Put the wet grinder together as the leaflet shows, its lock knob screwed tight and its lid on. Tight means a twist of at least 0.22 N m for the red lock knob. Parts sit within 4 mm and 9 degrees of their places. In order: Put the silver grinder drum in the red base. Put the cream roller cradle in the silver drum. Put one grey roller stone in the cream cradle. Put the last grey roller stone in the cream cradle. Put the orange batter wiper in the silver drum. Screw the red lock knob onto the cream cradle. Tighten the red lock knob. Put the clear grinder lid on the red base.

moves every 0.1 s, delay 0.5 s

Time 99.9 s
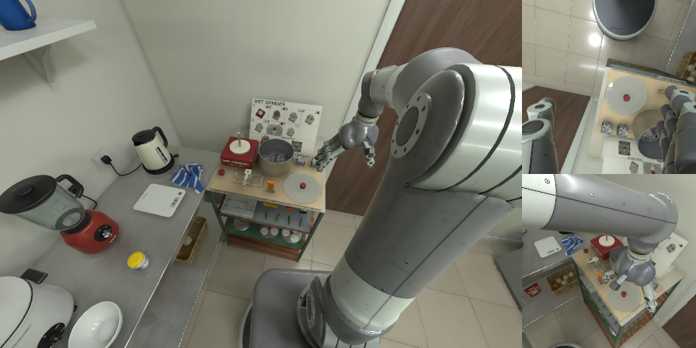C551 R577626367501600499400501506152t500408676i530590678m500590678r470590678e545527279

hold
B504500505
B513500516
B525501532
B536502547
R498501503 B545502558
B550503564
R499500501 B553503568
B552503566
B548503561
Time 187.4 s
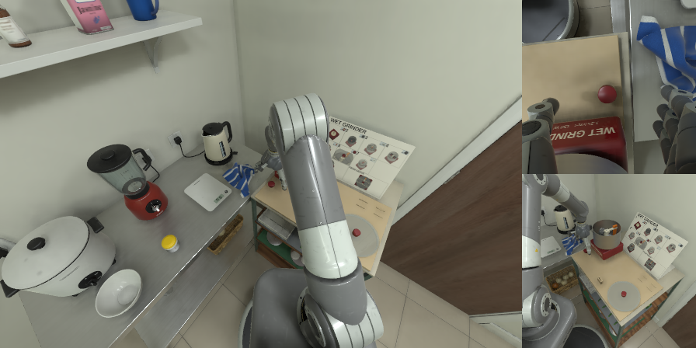C551 R514691401497600502431496572140t500417677i530580679m500580678r470579678e517558326

Rt500508499i500488500m500488500r500488500
Rt500509499i500488500m500488500r500488500
Rt500510500i500488500m500488500r500488500
Rt500510500i500488500m500488500r500488500
Rt500511500i500488500m500488500r500489500
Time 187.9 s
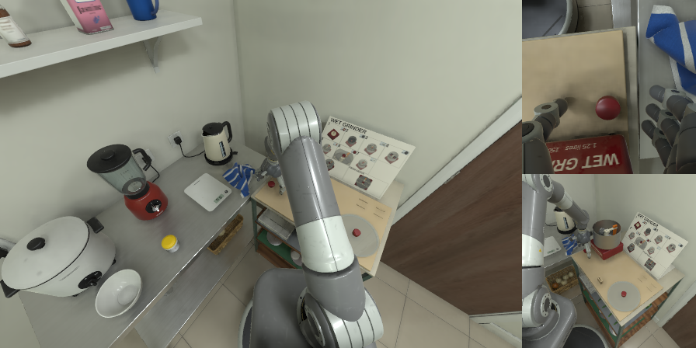C551 R513702401497600502431496572113t500427676i530563678m500563678r470561678e517563330

Rt500511500i500495500m500495500r500495500
Rt500511500i500495500m500495500r500496500
Rt500512500i500497500m500497500
Rt500512500i500497500m500497500
Rt500503500i500497500m500497500r500497500
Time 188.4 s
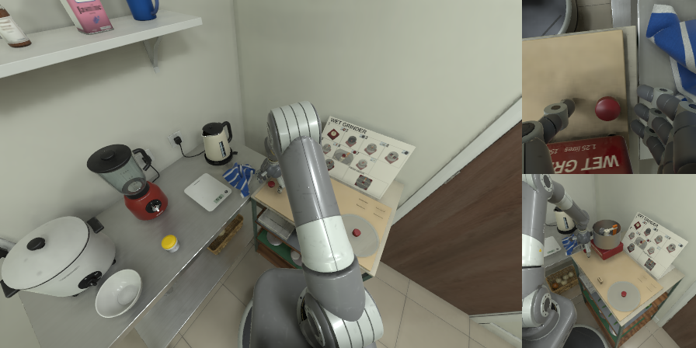C551 R513702401497600502431496572082t500440676i530545678m500545678r470543678e517563330

Rt500512498i500492499m500492499r500492499
Rt500507500i500493500m500493500r500493500
Rt500512500i500490500m500490500
Rt500510500i500496500m500496500r500496500
Rt500505500i500495500m500495500r500495500
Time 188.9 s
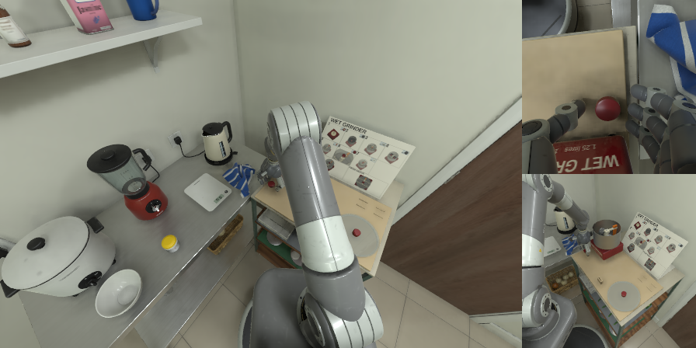C551 R513702401497600502431496572059t500456676i530539678m500539678r470538678e517563330

Rt500505500
Rt500506498i500496499m500496499r500497499
Rt500514496i500493498m500492498r500494498
Rt500517494i500491498m500490497r500492498
Rt500513496i500494499r500495499
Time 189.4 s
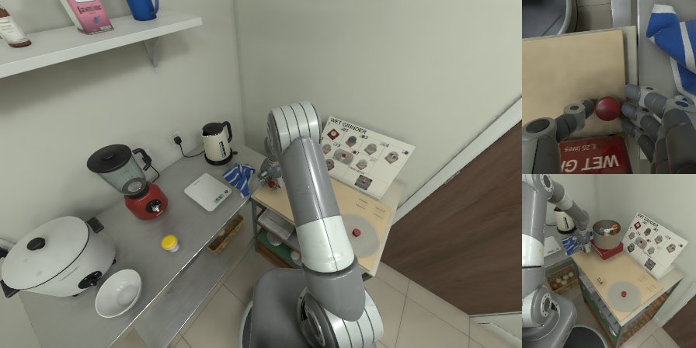C551 R513702401497600502431496572037t500468676i530529678m500529678r470530678e517563330

Rt500510497r500497499
R500496500t500505499m500489497r500500501
R499485500t500501500i500502501m500490498r500502501
R497472499t500500501i500503501m500491498r500503501
R494459498t500500501i500504502m500492499r500503501
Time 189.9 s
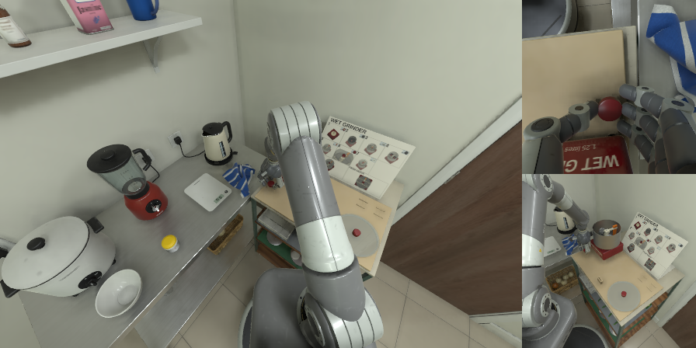C551 R513702401497600502431496572031t500475674i530520676m500530678r470521676e517563330

R493451497499500500500t500500501i500503501m500494499r500503501
R494448497t500501500i500503501e499477476
R497447499499499500500t500501499r500502500e500479477
R501447501m500496499
R506448504499493500500
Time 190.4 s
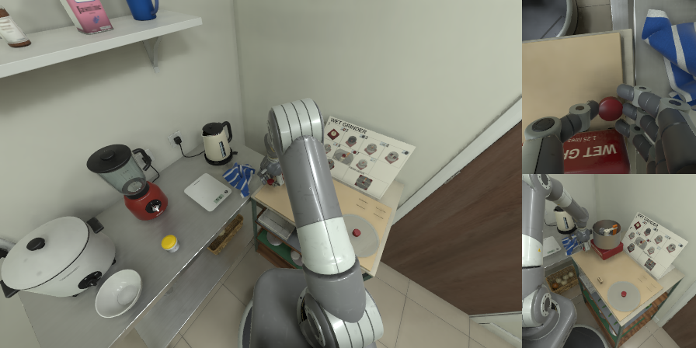C551 R512693401497600503431496572032t500473675i530520677m500528678r470522677e517556324

R513450507499479500500t500501500
R521454510500467500500
R528463514500461500500t500502500m500496499
R533472517499459500500
R536482519499459500500
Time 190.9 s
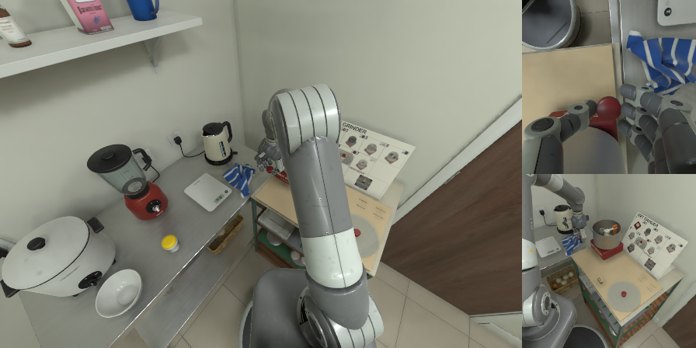C551 R511665400497600502429496571033t500471676i530524678m500527678r470525677e520545313

R538489520500460500500
R539495520500461500500
R539501521500460500500m500497500e520517521
R538508520500463500500t500501500i500501500e519519521
R534512518500471500500e518519519
